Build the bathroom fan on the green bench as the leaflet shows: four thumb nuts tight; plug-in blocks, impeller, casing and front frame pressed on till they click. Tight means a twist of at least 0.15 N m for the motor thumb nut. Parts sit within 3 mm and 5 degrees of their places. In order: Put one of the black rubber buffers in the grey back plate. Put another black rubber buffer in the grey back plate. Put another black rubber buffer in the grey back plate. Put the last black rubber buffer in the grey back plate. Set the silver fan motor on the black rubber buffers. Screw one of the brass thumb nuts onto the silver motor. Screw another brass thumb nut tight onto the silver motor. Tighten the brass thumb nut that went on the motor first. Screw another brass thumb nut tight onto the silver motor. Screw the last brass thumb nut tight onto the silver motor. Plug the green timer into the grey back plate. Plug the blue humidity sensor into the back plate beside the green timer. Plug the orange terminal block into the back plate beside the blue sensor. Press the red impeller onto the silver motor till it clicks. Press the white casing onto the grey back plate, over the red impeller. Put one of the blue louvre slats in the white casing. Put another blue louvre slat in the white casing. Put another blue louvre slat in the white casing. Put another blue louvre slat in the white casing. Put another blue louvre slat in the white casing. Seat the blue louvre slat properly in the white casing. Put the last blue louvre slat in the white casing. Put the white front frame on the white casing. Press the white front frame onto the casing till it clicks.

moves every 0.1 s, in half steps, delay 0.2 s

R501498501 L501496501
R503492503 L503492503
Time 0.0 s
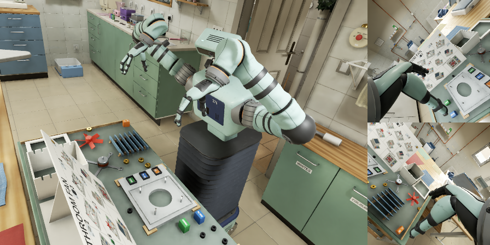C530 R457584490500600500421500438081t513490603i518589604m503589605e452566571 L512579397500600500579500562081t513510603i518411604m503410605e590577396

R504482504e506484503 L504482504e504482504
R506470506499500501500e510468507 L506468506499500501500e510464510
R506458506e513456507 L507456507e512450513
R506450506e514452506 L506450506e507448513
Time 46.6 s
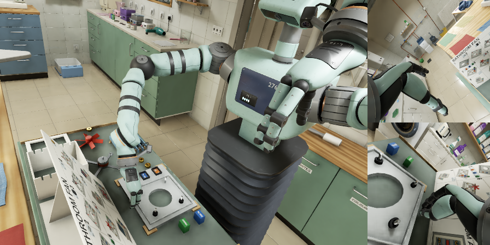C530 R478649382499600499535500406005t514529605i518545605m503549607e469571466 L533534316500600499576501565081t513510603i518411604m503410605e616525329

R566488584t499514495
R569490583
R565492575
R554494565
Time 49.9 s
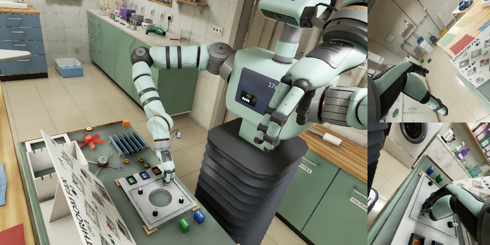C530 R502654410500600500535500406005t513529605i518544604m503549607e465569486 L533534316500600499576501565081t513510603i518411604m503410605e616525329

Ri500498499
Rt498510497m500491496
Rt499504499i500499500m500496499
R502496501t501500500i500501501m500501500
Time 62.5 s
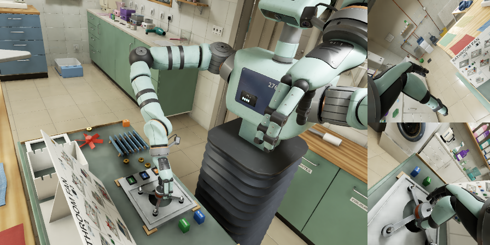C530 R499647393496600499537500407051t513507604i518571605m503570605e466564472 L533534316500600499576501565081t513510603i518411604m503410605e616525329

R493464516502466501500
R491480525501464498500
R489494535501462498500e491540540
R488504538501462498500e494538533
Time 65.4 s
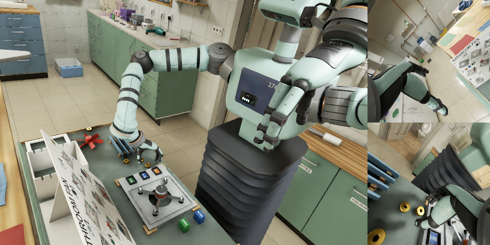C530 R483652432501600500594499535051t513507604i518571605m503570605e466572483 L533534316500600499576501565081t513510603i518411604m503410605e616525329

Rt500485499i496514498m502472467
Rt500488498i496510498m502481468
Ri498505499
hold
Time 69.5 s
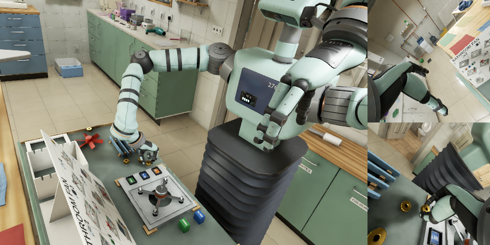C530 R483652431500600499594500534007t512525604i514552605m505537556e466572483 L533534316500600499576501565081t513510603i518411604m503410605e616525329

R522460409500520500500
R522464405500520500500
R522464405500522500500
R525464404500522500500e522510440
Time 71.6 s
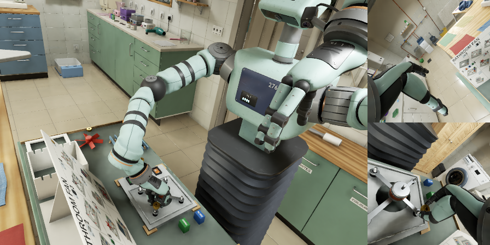C530 R495645376500600500599500484007t513525604i513553605m506537553e481582446 L533534316500600499576501565081t513510603i518411604m503410605e616525329

hold
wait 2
R502498501
R502500501
R501502503
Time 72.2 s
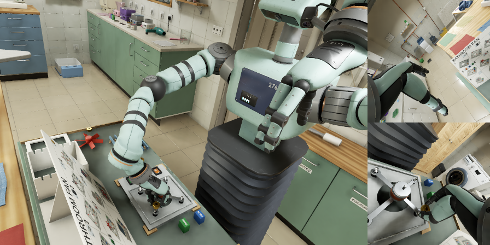C530 R495646376500600500599500484007t513525604i513553605m506537553e481582446 L533534316500600499576501565081t513510603i518411604m503410605e616525329

R500504504
R500504504
R501502503
R501502503
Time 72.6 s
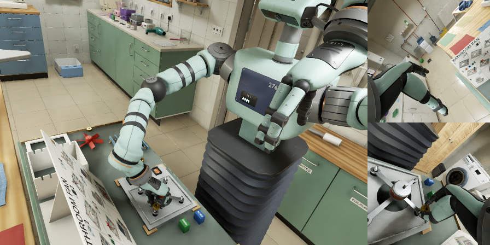C530 R495647376500600500599500484007t513525604i513553605m506537553e481583446 L533534316500600499576501565081t513510603i518411604m503410605e616525329

R501504503
R501506503
R502506505
R502504505
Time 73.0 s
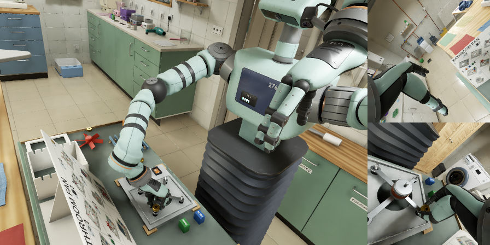C530 R495648376500600500599500484007t513525604i513553605m506537553e482583445 L533534316500600499576501565081t513510603i518411604m503410605e616525329

R501502503
R501496503
hold
hold
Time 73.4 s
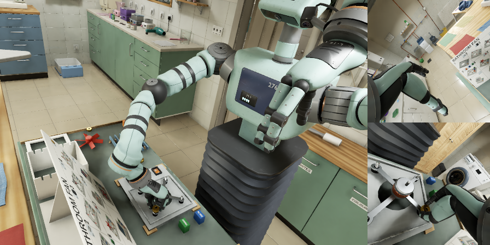C530 R495650376500600500599500484008t513524604i513552605m506537553e482584445 L533534316500600499576501565081t513510603i518411604m503410605e616525329

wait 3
R503496503500502500500
R501496503500516500500
R501496503500534500500
R501496503500564500500
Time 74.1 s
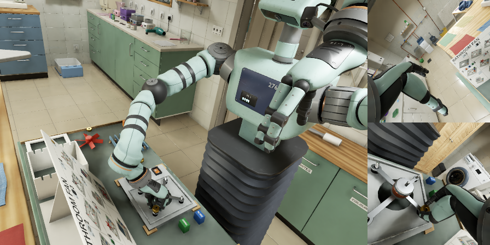C530 R495649376500600500599500483008t513524604i513552605m506537553e482584446 L533534316500600499576501565081t513510603i518411604m503410605e616525329

R501496503498590499500
R498496504498602499500e458466560
R498498504498602499500
R498498504498588499500e480422500
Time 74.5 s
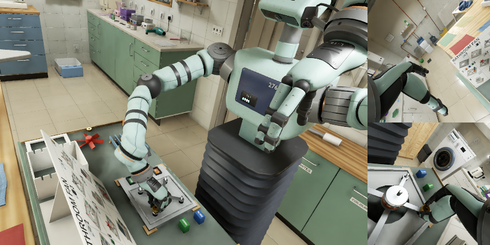C530 R495649376499600501581501441008t513524604i513552605m506537553e476583456 L533534316500600499576501565081t513510603i518411604m503410605e616525329

R502496505498572499500e491452496
R504498506500568500500e497522521
R502498505500580500500
R498496504497598501500
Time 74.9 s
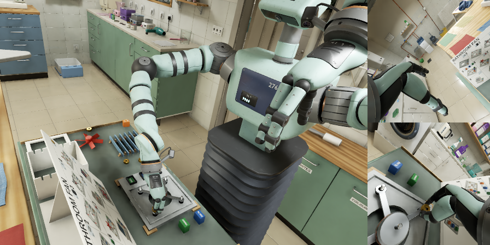C530 R495649376500600501528501404007t512526604i513554605m506537553e471570460 L533534316500600499576501565081t513510603i518411604m503410605e616525329

R498496504497604503500t503509497m500501499
R498496504499606502500
R499498502499606502500
R499498502501606503500e549540438
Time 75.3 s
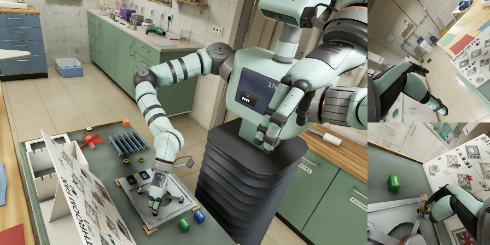C530 R495649376501600500461501408007t512527604i513555605m505537553e473584462 L533534316500600499576501565081t513510603i518411604m503410605e617525329

R500496504501604503500
R500496504503598503500
R502496505503566503500
hold
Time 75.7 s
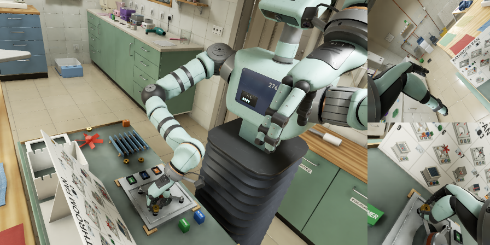C530 R495649375502600499411501454007t513526604i513554605m505538552e483593451 L533534315500600499576501565081t513510603i518411604m503410605e616525329

hold
hold
R500496504500500500500
hold
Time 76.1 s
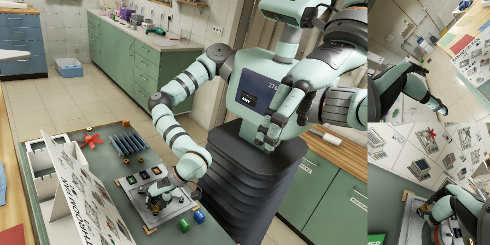C530 R495649376500600500400500491007t513526604i513554605m505538552e488596446 L533534315500600499576501565081t513510603i518411604m503410605e616525329

hold
hold
R502496505500492500500t500508498
R502498505502478501500t500504499i500495499
R502498505502446501500t500499500i500501500
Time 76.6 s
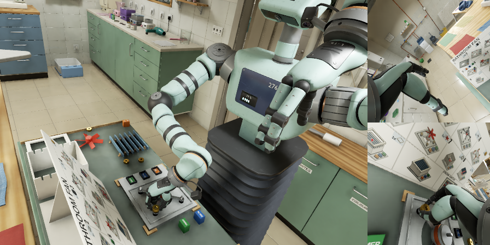C530 R495649375500600499400500491007t514526604i513554605m505538552e488596446 L533534316500600499576501565081t513510603i518411604m503410605e616525329

R502498505500416500500
R500498504500400500500t500498500i501501500e446464557
R500496504500396500500t500497500i501501500
R498496504500396500500
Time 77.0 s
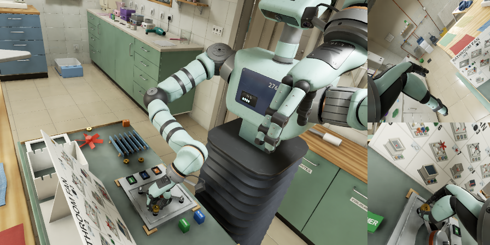C530 R495649376500600500411500455010t514525604i513557606m505538552e482594453 L533534316500600499576501565081t513510603i518411604m503410605e616525329

R499498502500396500500e464448537
R501498503501396498500
R500496504501400498500m500500501
R497494503499412497500t499498500i499501499m500499505e491422472
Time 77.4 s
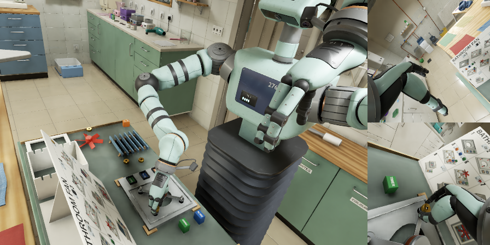C530 R496650376500600501459500409013t514523604i514558606m505538552e473584463 L533534316500600499576501565081t513510603i518411604m503410605e616525329

R494494499498426499500i499501500m500498506e500458476
R493494497497432501500m500499506e507530499
R498494499500420500500m500500505e518568495
R500496504501404498500
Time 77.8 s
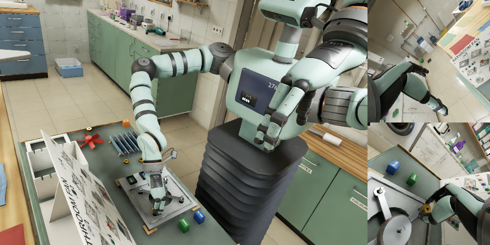C530 R495650376499600501533501406014t513521604i513558605m505537557e471571460 L533534316500600499576501565081t513510603i518411604m503410605e616525329

R503496503499396497500t500499501
R504496502499396497500m500500501
R503496499500396500500
R502496501501402503500
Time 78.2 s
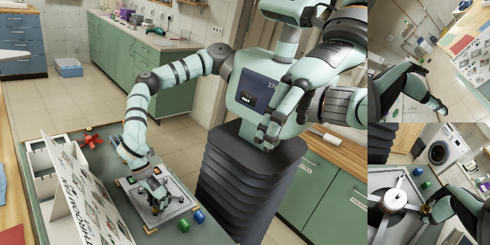C530 R495649376499600500580501439015t513521604i513559606m506536561e476583455 L533534316500600499576501565081t513510603i518411604m503410605e616525329

R503496503501436503500
hold
hold
hold
